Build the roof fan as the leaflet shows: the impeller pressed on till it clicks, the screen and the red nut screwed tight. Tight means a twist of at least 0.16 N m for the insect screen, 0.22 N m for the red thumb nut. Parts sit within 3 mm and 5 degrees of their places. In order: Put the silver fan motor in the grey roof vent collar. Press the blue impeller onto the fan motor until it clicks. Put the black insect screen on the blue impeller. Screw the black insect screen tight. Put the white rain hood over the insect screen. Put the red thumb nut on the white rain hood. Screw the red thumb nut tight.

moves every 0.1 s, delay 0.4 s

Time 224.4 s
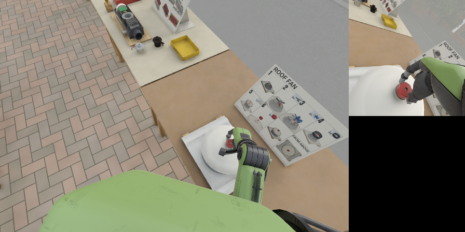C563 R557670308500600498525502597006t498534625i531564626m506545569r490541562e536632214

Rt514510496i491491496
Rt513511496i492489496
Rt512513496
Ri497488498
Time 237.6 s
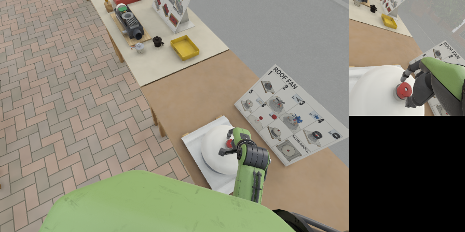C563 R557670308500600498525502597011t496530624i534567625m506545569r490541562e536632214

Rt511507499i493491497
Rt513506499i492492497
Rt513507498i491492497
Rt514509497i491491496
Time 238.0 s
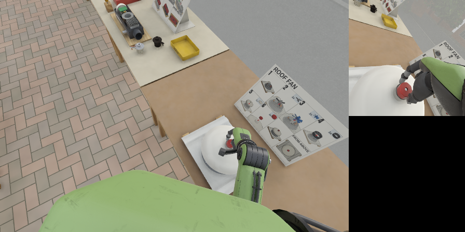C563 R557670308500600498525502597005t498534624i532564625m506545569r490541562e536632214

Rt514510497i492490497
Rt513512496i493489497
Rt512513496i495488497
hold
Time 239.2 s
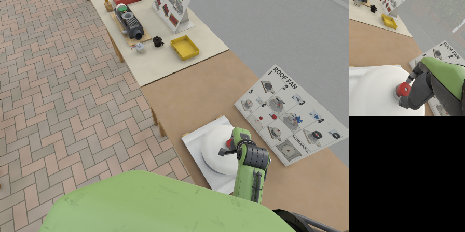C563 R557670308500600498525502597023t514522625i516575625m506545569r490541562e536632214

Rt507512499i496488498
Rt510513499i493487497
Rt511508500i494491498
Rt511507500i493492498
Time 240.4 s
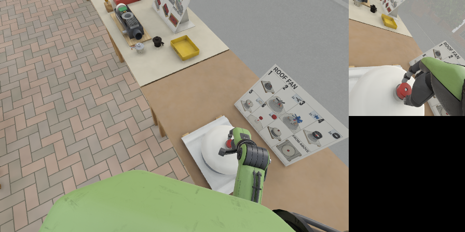C563 R557670308500600498524502597014t507528624i522569625m506545569r490541562e536632214

Rt502496500i498504500
Rt501495500i499505500
Rt495497500i504503500
Rt487501500i513499500
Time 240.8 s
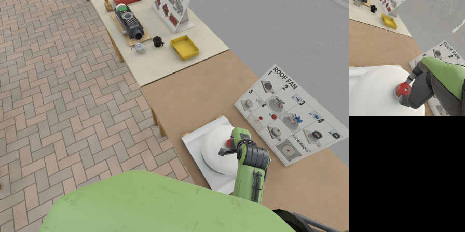C563 R557670308500600498524502597016t516526624i515570625m506545569r490541562e536632214

Rt481506500i518494500
Rt483509499i516491499
Rt492510499i507490499
Rt503512500i498489499
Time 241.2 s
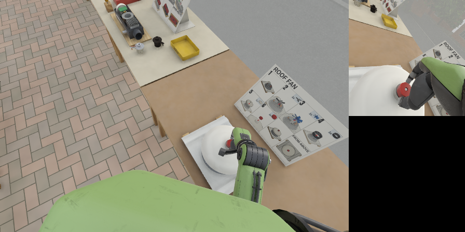C563 R557670308500600498525502597023t511522625i519575626m506545569r490541562e536632214

Rt509513500i493487498
Rt511509500i493490498
Rt511508499
Rt512507499i493492497
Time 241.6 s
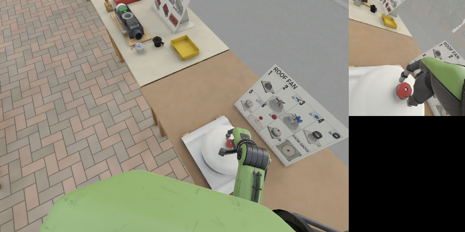C563 R557670308500600498525502597007t497533624i533564625m506545569r490541562e536632214

Rt512508498i492492496
Rt513508498i491492497
Rt514509497i492491497
Rt514511497i492490497
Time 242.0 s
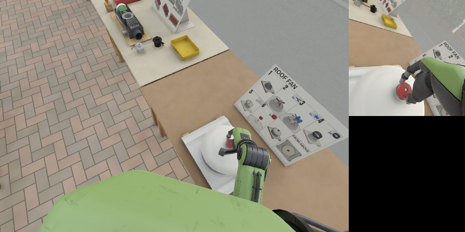C563 R557670308500600498524502597008t500532625i530564626m506545569r490541562e536632214

Rt513512496i493489497
Rt511513496i495488497
Rt505500499i496501500
Rt503497500i498503500
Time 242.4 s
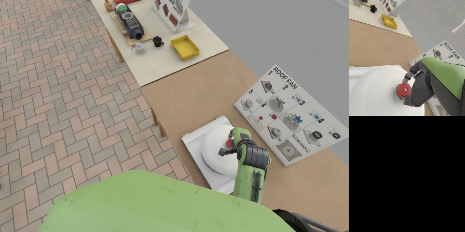C563 R557670308500600498524502597015t508527625i521569626m506545569r490541562e536632214

Rt502496500i499505500
R500500500t498497500i502503500
Rt489499500i509501500
Rt482504500i516496500
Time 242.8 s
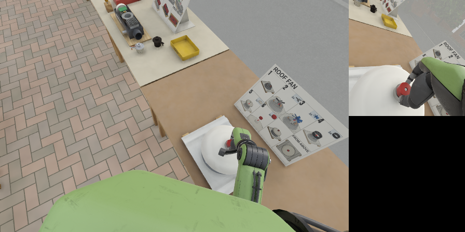C563 R557670308500600498524502597019t516525624i514572626m506545569r490541562e536632214

Rt481508500i517492500
Rt488510499i511491499
Rt499511500i502489499
Rt508513500i495488498
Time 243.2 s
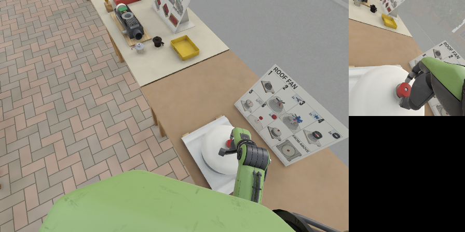C563 R557670308500600498525502597021t507523625i523574626m506545569r490541562e536632214

Rt511513499i493487497
Rt511508500i493491498
Rt511507499i493491497
Rt512507499i492492497
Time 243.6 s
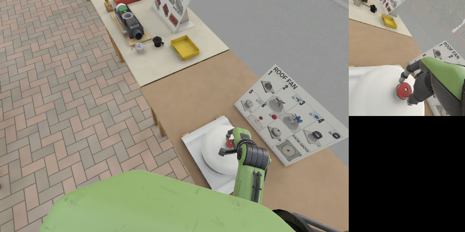C563 R557670308500600498525502597006t497533625i533564625m506545569r490541562e536632214

Rt513508498i492491497
Rt514509497i491491496
Rt514510496i491490496
Rt513511496i492489496
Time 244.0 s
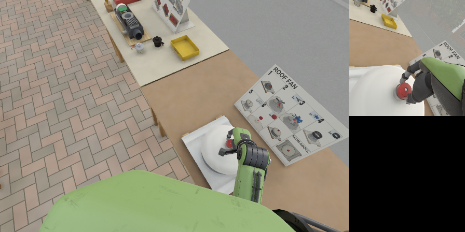C563 R557670308500600498525502597009t500531625i529565626m506545569r490541562e536632214

Rt512513496i495488497
hold
Rt504499500i498502500
Rt502496500i498505500
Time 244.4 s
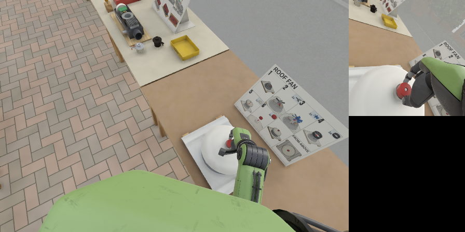C563 R557670308500600498524502597016t511527624i518570625m506545569r490541562e536632214

Rt500495500i499505500
Rt494497500i506502500
Rt485502500i514498500
Rt481507500i518493500
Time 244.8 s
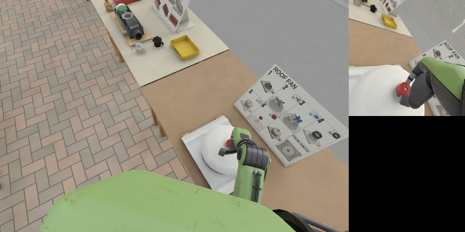C563 R557670308500600498524502597019t516525624i514573625m506545569r490541562e536632214

Rt485510500i514491500
Rt495511499i506490499
Rt505513499i497488498
Rt510513499i493487497
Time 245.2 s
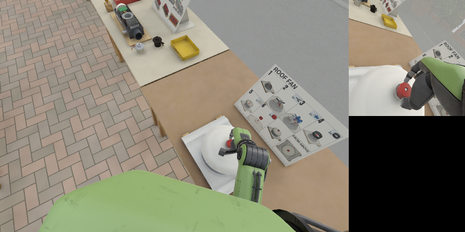C563 R557670308500600498525502597020t503524625i527573625m506545569r490541562e536632214

Rt511508500i493490498
Ri494491498
Rt511507500i494491498
Rt511508499i494491497
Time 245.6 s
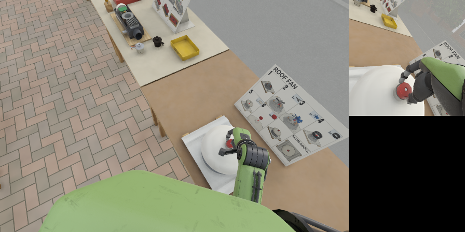C563 R557670308500600498525502597005t498534624i533563625m506545569r490541562e536632214

Ri493491497
Rt511509498
Rt511509498i493491497
Rt511510498
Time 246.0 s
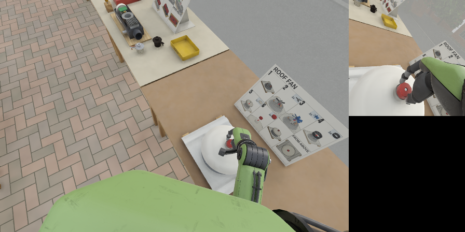C563 R557670308500600498524502597008t500532625i530565626m506545569r490541562e536632214

hold
Rt501500499i499501499
Rt499497499i501504499
Rt498496499i502504499
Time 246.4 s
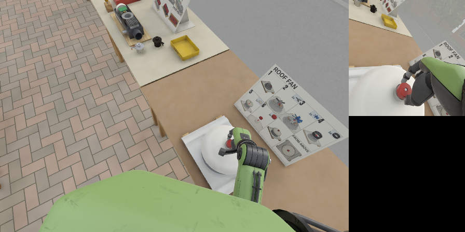C563 R557670309500600498524502597013t505528625i525568626m506545569r490541562e536632214

R500500500t497498500i503502500
Rt494501500i506499500
Rt492505500i507496500
Rt492506500i507494500
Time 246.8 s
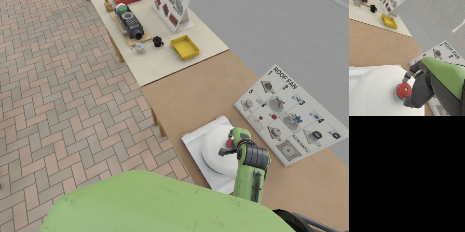C563 R557670308500600498525502597017t504526624i525571625m506545569r490541562e536632214

Rt497507500i503493500
Rt504510500i497491499
Rt510513500i493488498
Rt510512499i492488497
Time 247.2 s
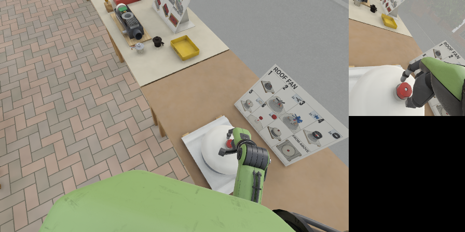C563 R557670308500600498525502597014t496528624i533569625m506545569r490541562e536632214

Rt511507500i494491498
hold
hold
hold
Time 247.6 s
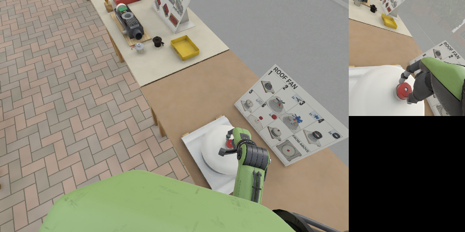C563 R557670308500600498525502597005t498534624i532563625m506545569r490541562e536632214

hold
Ri495491497
hold
Rt509509499
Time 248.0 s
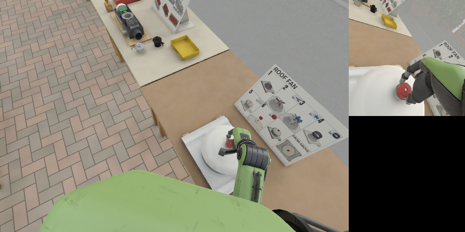C563 R557670309500600498524502597007t499532625i531564626m506545569r490541562e536632214

hold
Rt504509499i497492498
Rt499502500i502499500
Rt496498500i504503500
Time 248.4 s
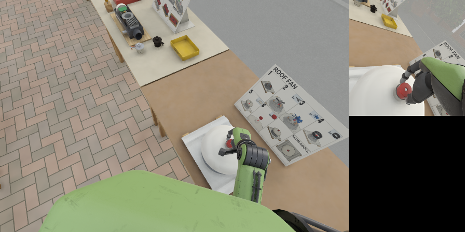C563 R557670308500600498524502597008t500532625i530565625m506545569r490541562e536632214

Rt498496500i501504500
Rt505493500i495507500
Rt513492500i488508500
Rt516493500i484506500
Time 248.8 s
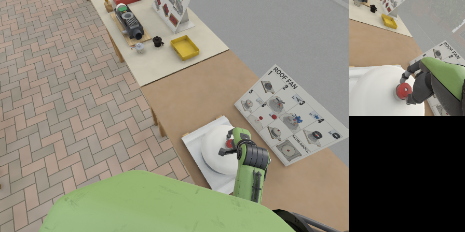C563 R557670308500600498525502597009t498531625i532565626m506545569r490541562e536632214

Rt498501500i501499500
Rt502498500i498499500m500499503r500499502
Rt505497500i496499500m500499505r500499504
Rt509496499
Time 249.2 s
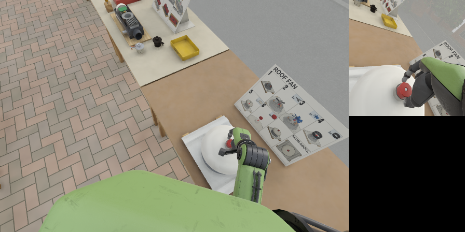C563 R557670308500600498525502597020t506524625i524573626m506545569r490541562e536632214

hold
Rt502507500i498495500
Rt501506500i499494500
Ri499494500
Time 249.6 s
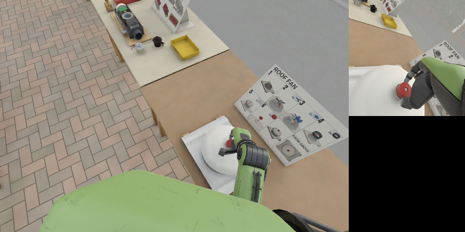C563 R557670308500600498525502597023t513521625i517574626m506544574r490540565e536632214

Ri500497499
Rt500506498i501493498m500500499r500500499
Rt501510497i502489497m500500497r500500497
Rt501513497i502486497
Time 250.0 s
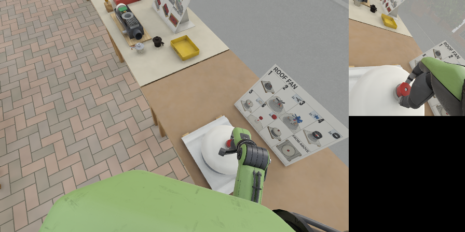C563 R557670308500600498525502597018t515525625i515571626m506544574r490540566e536632214

Rm500500497r500500497
Rm500500497r500500497
Rm500500497
Rt500511497m500500497r500500497
hold
Rm500500497r500501497
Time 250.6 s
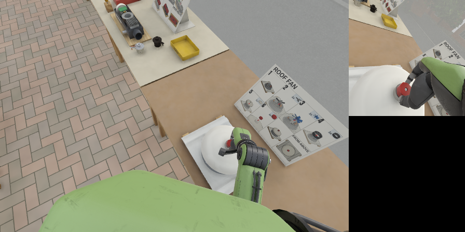C563 R557670308500600498525502597016t515526624i515570626m506544570r490541562e536632214

hold
hold
Rm500500497r500501498
hold
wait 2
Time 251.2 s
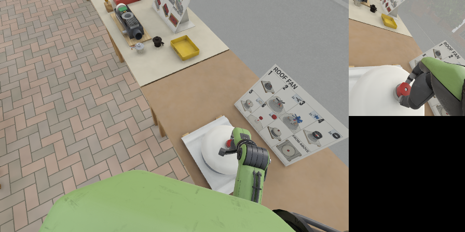C563 R557670308500600498525502597016t515526624i515570626m506544566r490542558e536632214

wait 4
Rt501506499i501494499m500500501r500500501
Rt500496500i500504500m500500502r500499502
Rt498495500i502505500m500500503r500499503
Rt491497500i508502500m500500503
Rt485503500i515497500m500500503r500500502
Rt482508500i516492500
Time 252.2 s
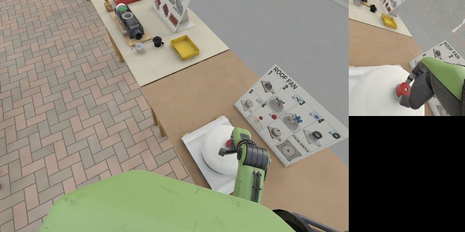C563 R557670308500600498525502597017t515525624i515571626m506544564r490542557e536632214

Rt488510500i511491500r500500502
Rt498511500i503490499m500500501
Rt507513499i495488498
Rt510513499i492487497m500500501
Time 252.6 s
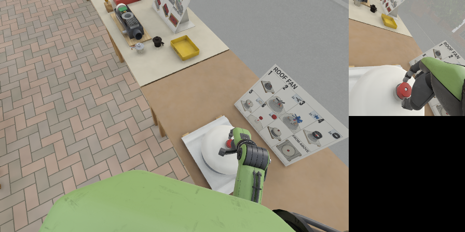C563 R557670308500600498525502597017t501525624i530571626m506544567r490541559e536632214

Rt511507500i493491498
Rm500500501r500500501
Rt512506499i493492497
Rt513507498i492492496
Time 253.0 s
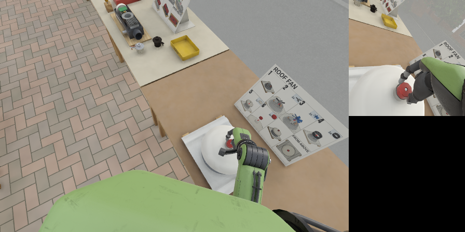C563 R557670308500600498525502597004t498534624i532562626m506544568r490541561e536632214

Rt514508497i491492496
Rt514509497i491491497
Rt514511497i492490497
Rt513512496i493489497m500500501
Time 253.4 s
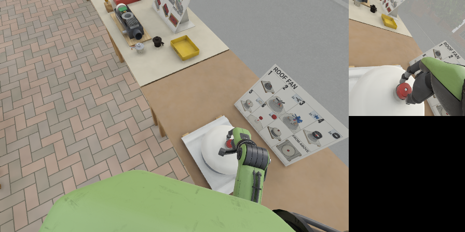C563 R557670309500600498524502597009t502531625i529565626m506544569r490541562e536632214

Rt511513496
Rt505499500i496501500
Rt502496500i498504500
Rt501496500i499505500
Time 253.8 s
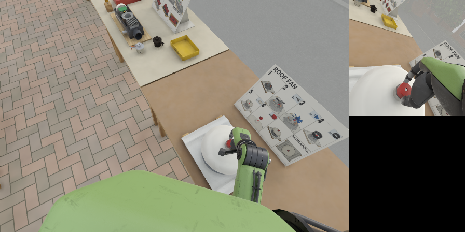C563 R557670309500600498524502597015t512526625i518570626m506544569r490541562e536632214

Rt495497500i505503500
Rt487501500i513499500
Rt481506500i518493500
Rt483509499i516491499
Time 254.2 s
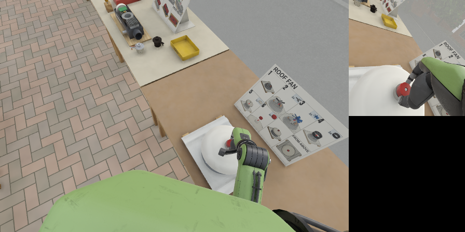C563 R557670308500600498525502597021t517523624i514573626m506544570r490541562e536632214

Rt492510499i507490499
Rt503512500i498489499
Rt510513500i493487498
Rt511508500i493490498
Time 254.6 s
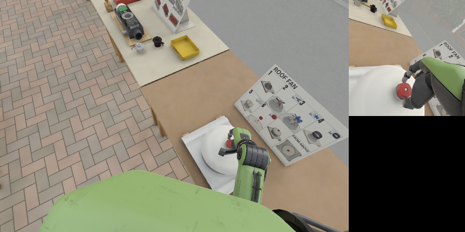C563 R557670308500600498525502597015t498526625i532569626m506544570r490541562e536632214

Rt511507499
Rt512507499i493492497
Rt512507498i492492496
Rt513508498i491492496
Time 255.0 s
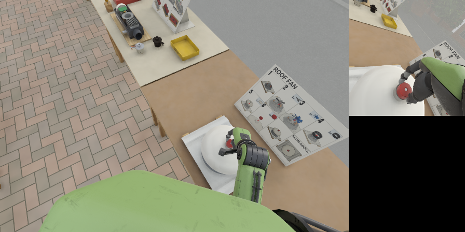C563 R557670308500600498525502597004t498534625i533562626m506544570r490541562e536632214

Rt514509497i491492496
Rt514510497i491490497
Rt513512496i492489497
Rt511513496
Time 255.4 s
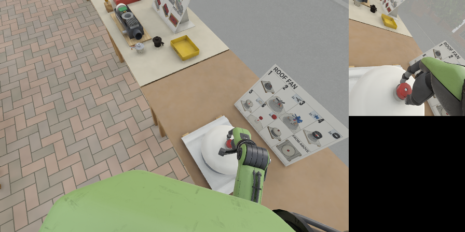C563 R557670309500600498524502597011t503529624i527566626m506544570r490541562e536632214

Rt505500500i496500500
Rt503497500i498503500
Rt503495500i499505500
Rt498496500i502503500
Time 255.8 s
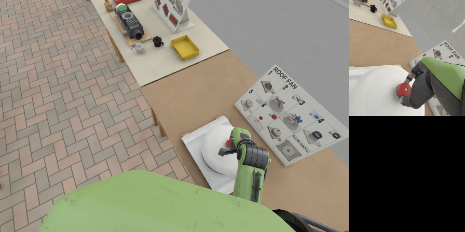C563 R557670308500600498524502597016t514526624i516570626m506544570r490541562e536632214

Rt490499500i510500500
Rt482505500i516495500
Rt481509500i518492500
Rt488510499i511491499
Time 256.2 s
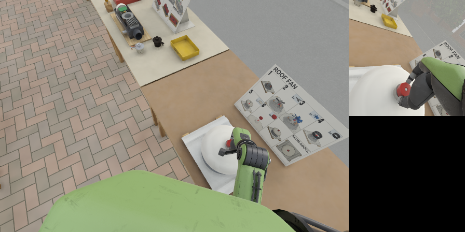C563 R557670308500600498525502597022t517522624i514574626m506544570r490541562e536632214

Rt499511499i502490499
Rt508513499i494488498
Rt510512499i492487497
Rt511507500i493491498
